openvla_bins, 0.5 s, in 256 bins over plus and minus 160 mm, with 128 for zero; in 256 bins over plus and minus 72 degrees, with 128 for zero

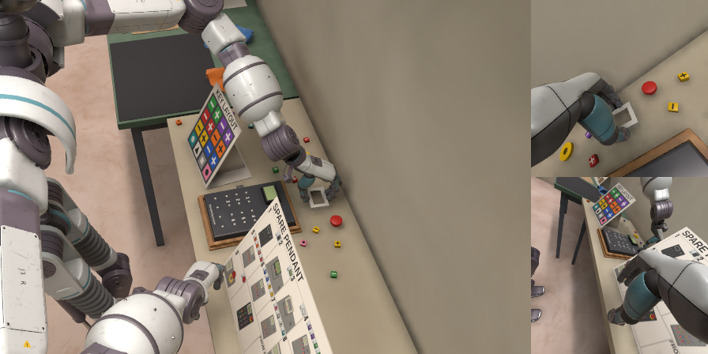R -153 298 1370, 1 63 78, 37 -73 58, 70, tips 21 13 153, 30 103 155, 6 104 155. L 159 57 1689, 0 67 74, -98 13 -12, 49, tips 22 -23 153, 30 -92 154, 6 -93 154. Base. Camera 2094, 1 -67 -74

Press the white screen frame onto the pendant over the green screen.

128 128 128 128 128 128 150 128 128 128 128 128 128 128 128 128 99 98 91 128 127 127 74 128 135 131 128 123 129 128 126 129 128 128 128
